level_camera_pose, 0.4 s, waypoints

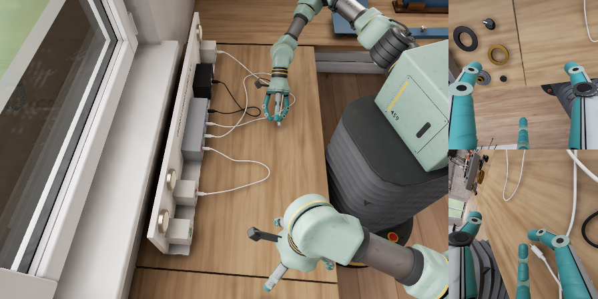R 155 927 688, -11 60 -79, 7 80 60, 62, tips 0 -83 146, 15 9 146, -15 9 146. L 120 699 137, 0 100 0, -29 0 96, 142, tips 0 82 147, 71 -41 147, -71 -41 147. Base. Camera 1690, -4 86 51, 100 4 0
R539732422489560421507580560062t500500500i500500500m500500500 L530675284500600500471500596142t500500500i500500500m500500500 B500500500

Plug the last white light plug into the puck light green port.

R544738426499568427501573568063
